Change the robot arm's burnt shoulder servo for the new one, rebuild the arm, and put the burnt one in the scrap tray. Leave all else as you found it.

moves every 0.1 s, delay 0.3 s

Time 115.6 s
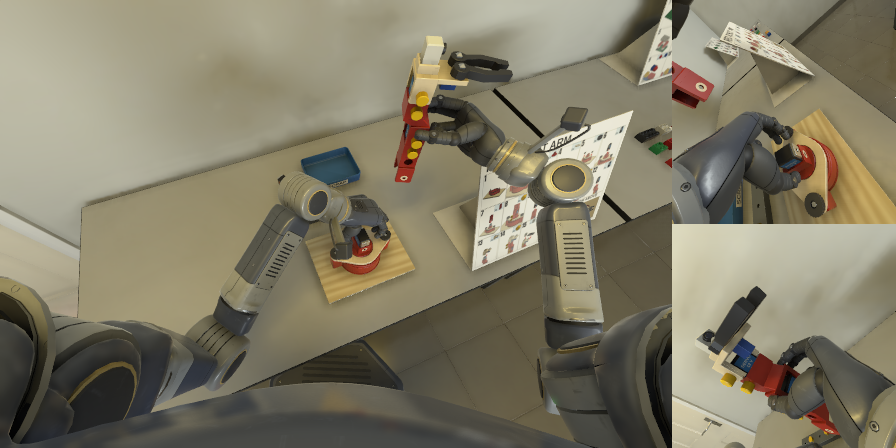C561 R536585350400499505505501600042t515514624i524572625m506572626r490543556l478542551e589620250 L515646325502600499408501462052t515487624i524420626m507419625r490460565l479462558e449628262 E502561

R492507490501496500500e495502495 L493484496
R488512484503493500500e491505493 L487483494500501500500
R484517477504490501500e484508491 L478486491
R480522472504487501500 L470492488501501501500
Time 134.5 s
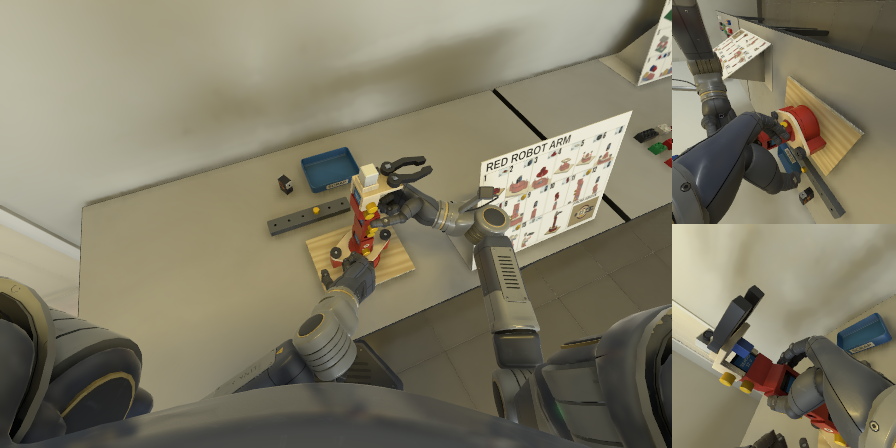C560 R516618326407499463463496593042t516514625i525571625m507571625r490543556l478542551e574626244 L499643305462572559408480466052t515487625i524420626m506420625r490460566l479461560e437624223 E502561

L483500525484497490500
L485503529484497490500
L486505532484498490500
L487507536485499489500
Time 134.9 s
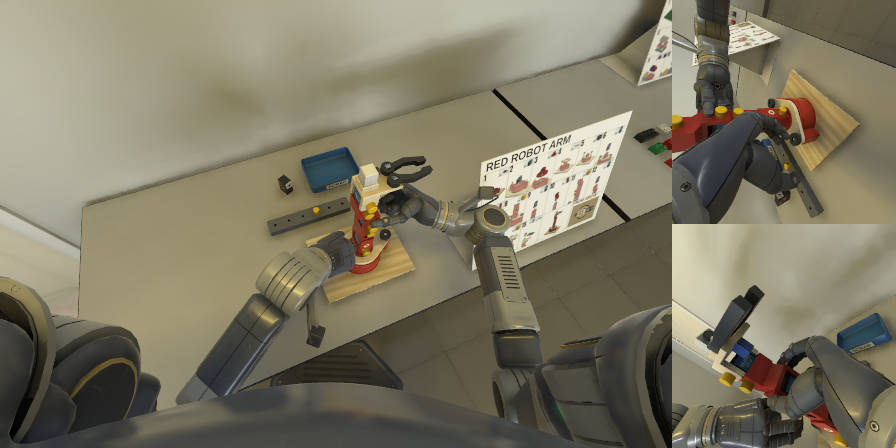C560 R516618326407499463463496593042t516514625i525571625m507571625r490543556l478542551e574626244 L491643315471588537407484466052t515487625i524420626m506420625r490460566l479461560e443627231 E502561

L489510540485499488500
L491513543485500488500
L492515545486500488500
L494517546487500488500
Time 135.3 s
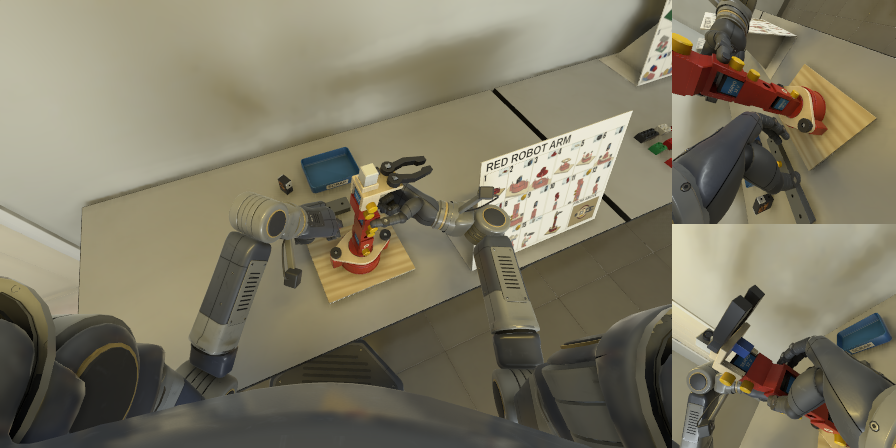C561 R516618326407499463463497593042t516514625i525571625m507571625r490543556l478542551e574627244 L487647328484597517406491467052t515487625i524420626m506420625r490460566l479461560e446630251 E502561

L496519544488501488500
L498520538490501490500
L499519529493501493500
L500516518496501496500
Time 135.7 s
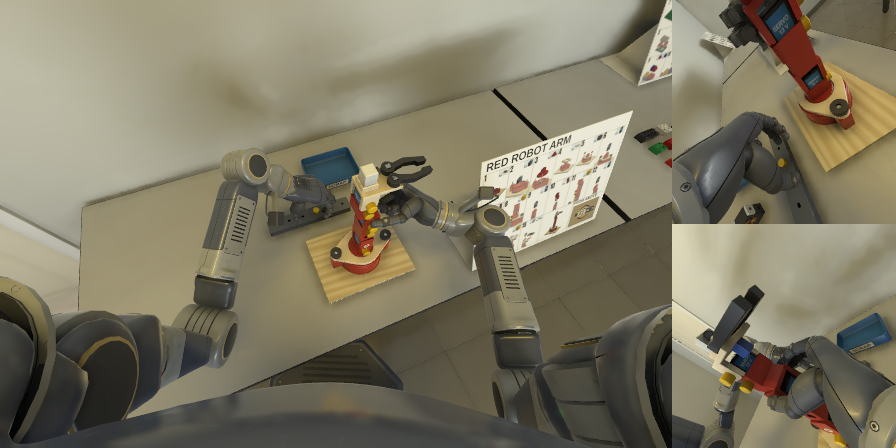C561 R516618326407499463463497593042t516514625i525571625m507571625r490543556l478542551e574627244 L485655348502600496405501469052t515487625i524420626m506420625r490460566l479461560e444625273 E502561

L501511508
L501507501500500499500
L500503499
hold
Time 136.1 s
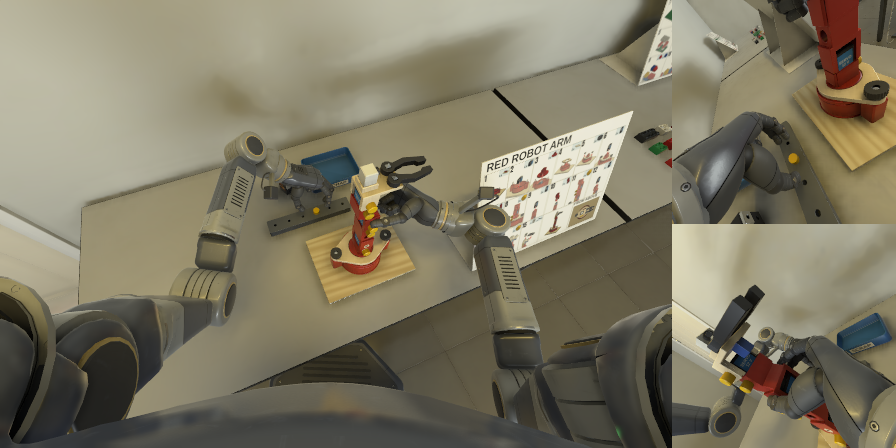C561 R516618326407499463463497593042t516514625i525571625m506571625r490543556l478542551e574627243 L485661357509599488405505470052t515487625i524420626m506420625r490460566l479461560e443621283 E502561

hold
L500503499502500501500t500496500i500505500m500504500
L501506499504500501500t500488500i500513500m500512500
L501508499505500501500t500488500i500513500m500512500
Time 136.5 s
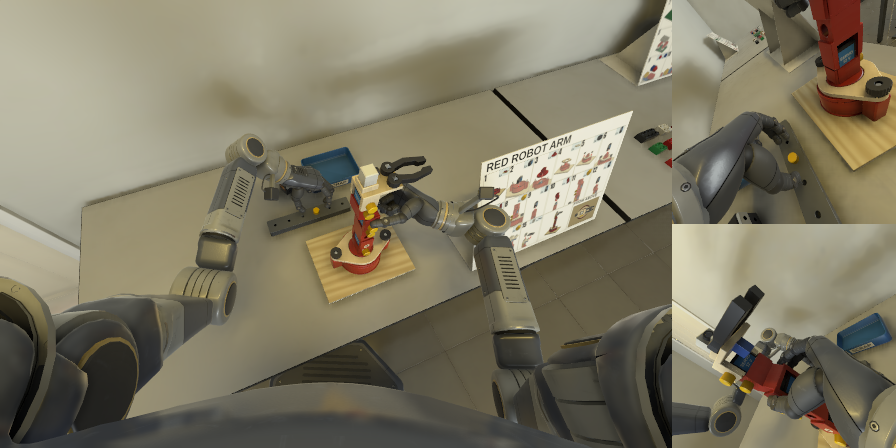C561 R516618326407499462463496593042t516514625i525571625m506571625r490543556l478542551e574627243 L485662357510599488405506470052t515487625i524420626m506420625r490460566l479461560e443621283 E502561

L501510499506500501500t500489500i500514500m500512500
L501510499506500501500t500489500i500507500m500512500
L501508499504500500500t500489500i499508499m500505500
L501504499502500500500t500496500m500506500
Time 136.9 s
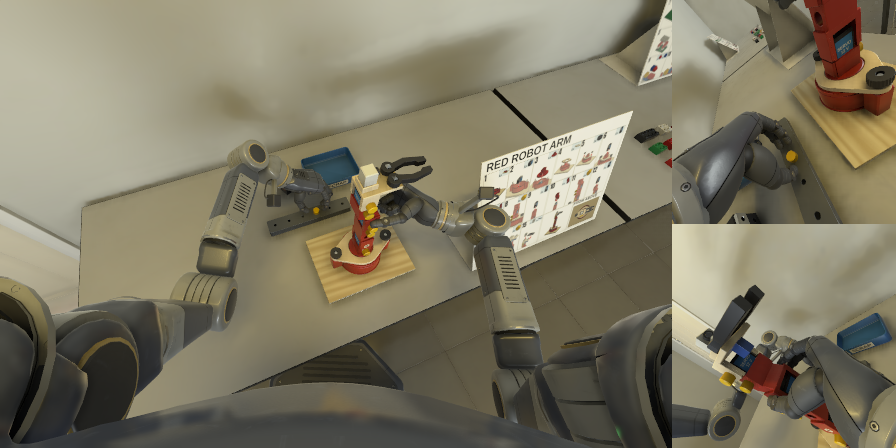C561 R516618326407499462463496593042t516514625i525571625m507571625r490543556l478542551e574627244 L485667357508600496405507470023t515473625i524436626m506435625r490460566l479461560e444623280 E502561

L500503499501500500500i500502500m500501500
L500503499t500494498i499504499m500503499r500500499l500500499
Lt501487495i499507497m500505497r500500497l500500497
Lt501482493i498509496m500507496l501500497
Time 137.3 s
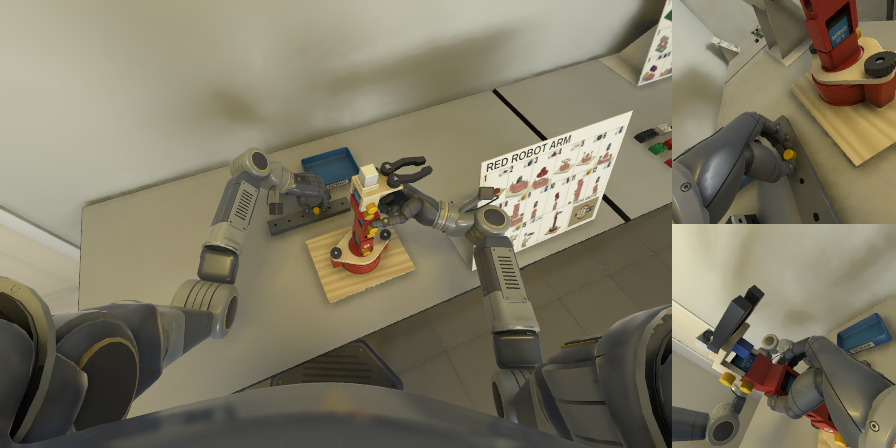C561 R516618326407499462463496593042t516514625i525571625m507571625r490543556l478542551e574627244 L486668357508600500405507471013t515468625i524440626m506441626r490460566l479461560e444623278 E502561

Lt501483494r500500497
Li498509497r500500497l501499498
Ll501500498
Li499510497m499506498r500500497l500500498
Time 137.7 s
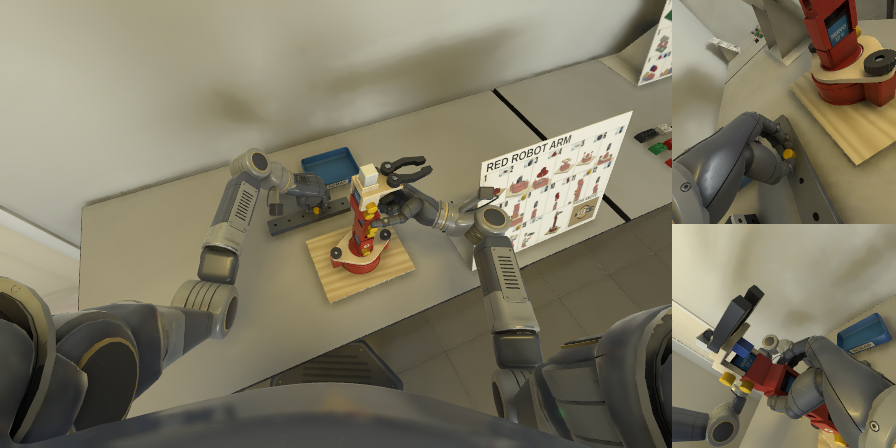C561 R516618326407499462463496593042t516514625i525571625m507571625r490543556l478542551e574627244 L485668357508600500405507471009t515466624i523440625m506442624r490460562l479461556e444623278 E502561

Ll500500498
Lr500499497l500500498
L500501499
L500500499l500499498
L500498499
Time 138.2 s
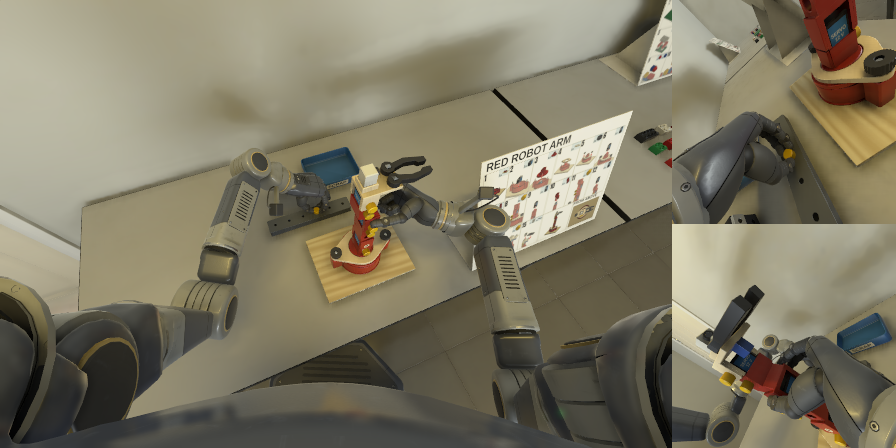C561 R516618326407499462463496593042t516514625i525571625m506571625r490543556l478542551e574627244 L485668357508600500405507471009t515466624i525440625m506443624r490460559l479460554e444623278 E502561

L500495499t502485495r499499499
L500492499
L500488498
L500485496501500501500r500499499l500499499
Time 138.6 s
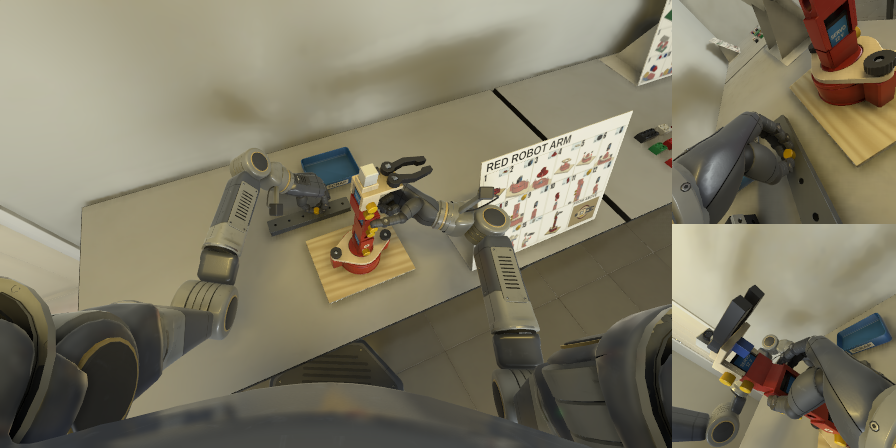C561 R516618326407499462463497593042t516514625i525571625m507571625r490543556l478542551e574627244 L486667357508600500405507471008t515465624i525441625m506443624r490459557l479459552e444623278 E502561

L500482490503499503500
L500481483505499505500
L500481474508498508500
L501482467510498510500
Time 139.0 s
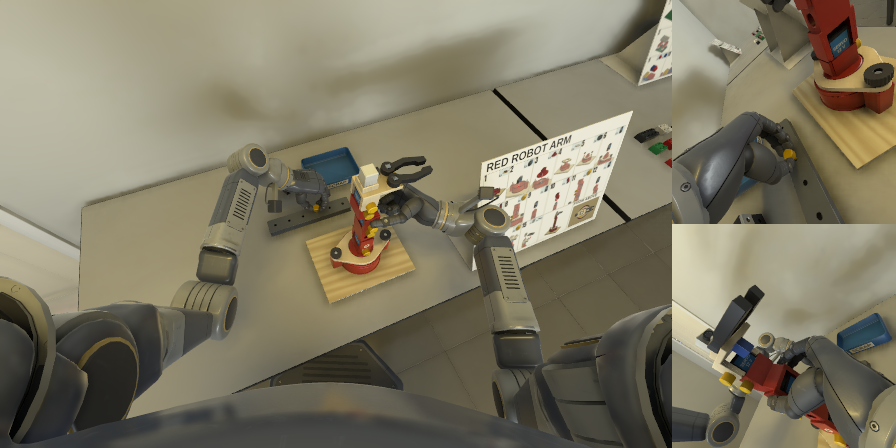C561 R516618326407499462463497593042t516514625i525571625m506571625r490543556l478542551e574627243 L485661355506600502405506470009t515466624i525441625m506443624r490458556l478459551e444624275 E502561

L502482462512498512500
L504484461513498513500
L505486462513498512500
L507487463513499512500
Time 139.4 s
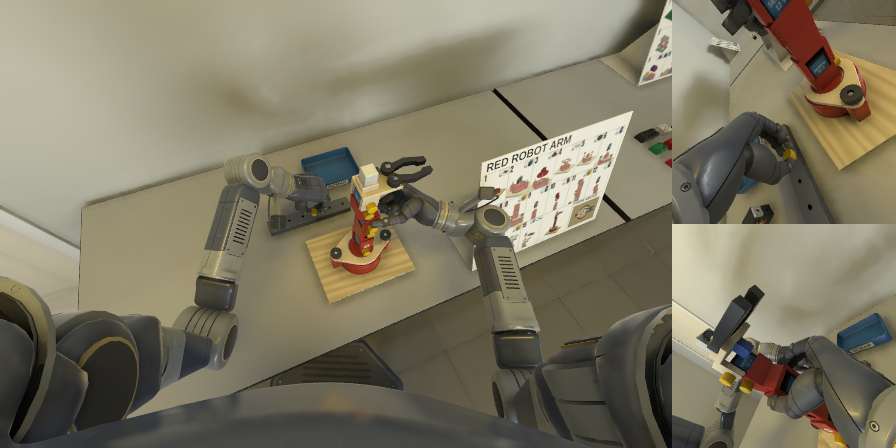C561 R516618326407499462462496593042t516514625i525571625m506571625r490543556l478542551e574627244 L485653342491598517405497467008t515466624i525441625m506443624r490458556l478458551e445629260 E502561

L509489464513499512500
L510491465513500512500
L512493466513501512500t503485495i497511496r500499500
L514494468514501512500
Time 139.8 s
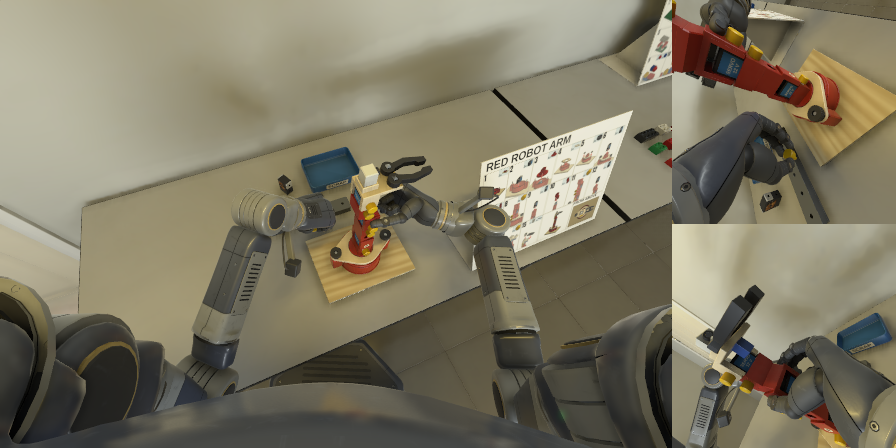C561 R516618326407499462462496593042t516514625i525571625m506571625r490543556l478542551e574627244 L488647327473589536408487464008t515466624i525441625m506443624r490458556l478458551e445629240 E502561

L516496470515501511500
L518498473515502511500
L520501476515503510500e490495491
L522503478516504509500
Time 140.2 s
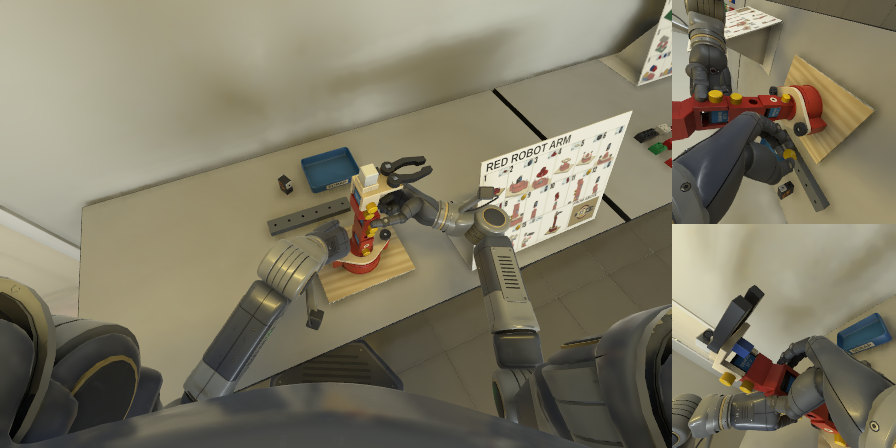C560 R516618326407499462462496593042t516514625i525571625m506571625r490543556l478542551e574626244 L493644315461576551410480461009t515466624i524440625m505443624r490457556l478458551e440626227 E502561

L523504482516505508500
L524505486516505507500
L525506491517505505500
L524507495517506503500
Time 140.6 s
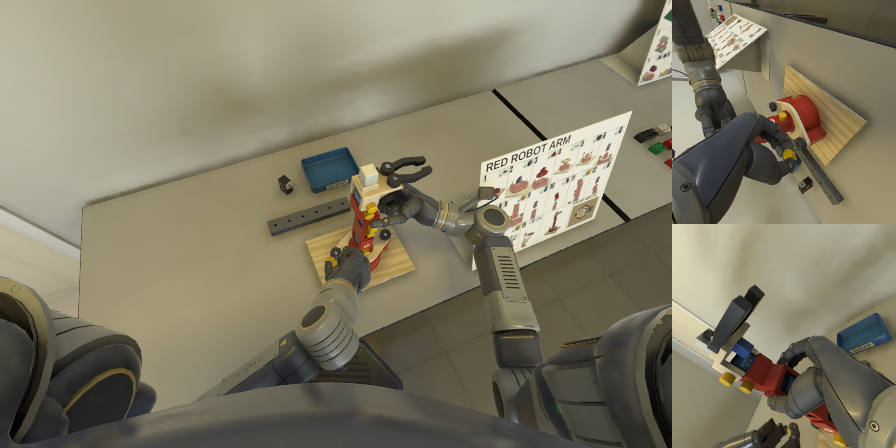C560 R516619326407499462463496593042t516514625i525571625m507571625r490543556l478542551e574627244 L502644305454556569411476461009t515466624i524440625m505443624r490457556l478458551e436625226 E502561

L523507500516507501500
L521507504516507500500
L518506509515507499500
L513505512513506498500
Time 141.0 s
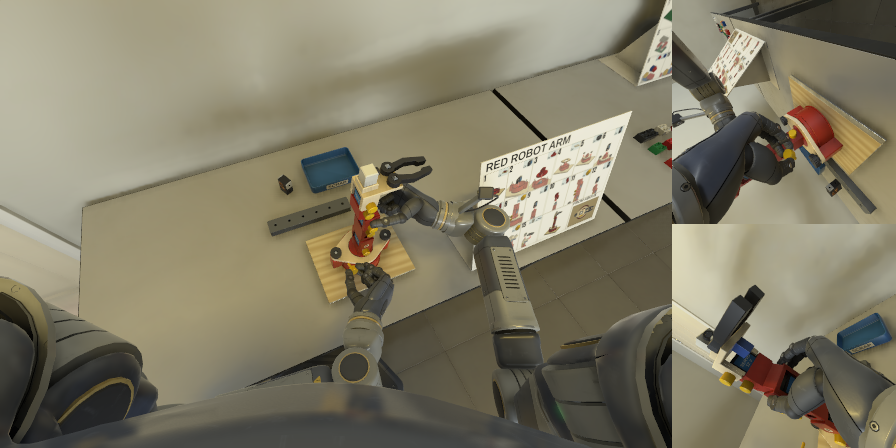C561 R516619326407499462463496593042t516514625i525571625m506571625r490543556l478542551e574626244 L513646303458533584409480463009t515466624i524440625m505443624r490457556l478458551e436627233 E502561

L507503512509504498500
L503502511506503498500
L500501509
L499500505
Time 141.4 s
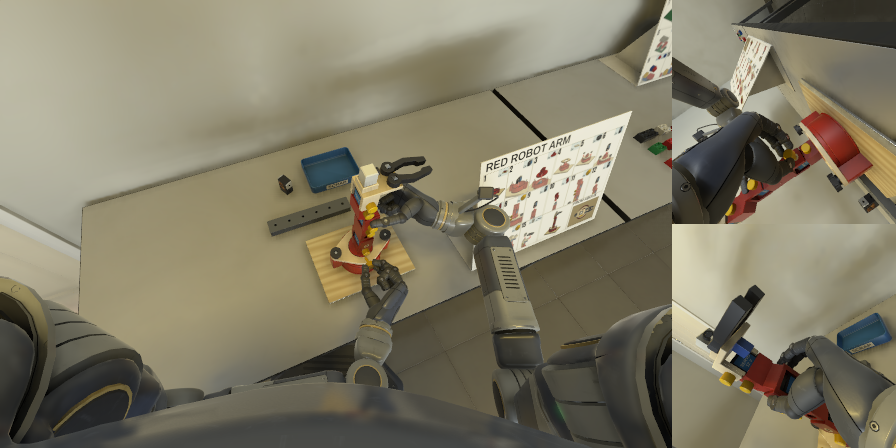C561 R516619326407499463463497593042t516514625i525571625m506571625r490543556l478542551e574627244 L521647308467514593406490468009t515466624i524440625m505443624r490457556l478458551e438628237 E502561

L498499502
hold
hold
hold
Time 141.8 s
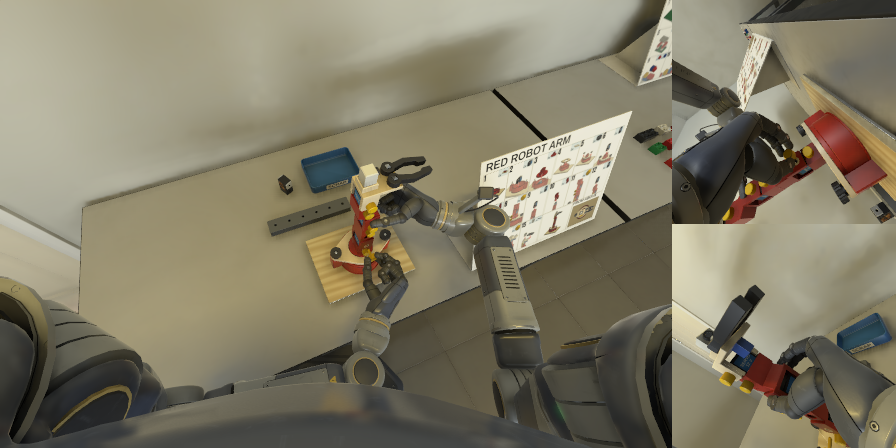C561 R516619326407499463463497593042t516514625i525571625m506571625r490543556l478542551e574627244 L521648311468512594405491469009t515466624i524440625m505443624r490457556l478458551e438628237 E502561

L500499500501501500500
Lm500504498
L499499501502501500500
L499498502
L499498502502501500500
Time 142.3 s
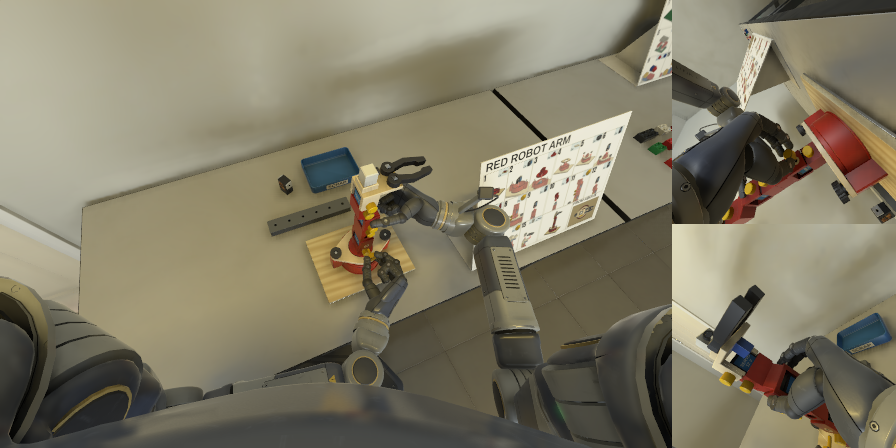C561 R516619326407499463463497593042t516514625i525571625m506571625r490543556l478542551e574627244 L521647311469512594405492470009t515466624i524440625m505443624r490457556l478458551e437628236 E502561

L498499503
L498500503
L498500503
L498500503
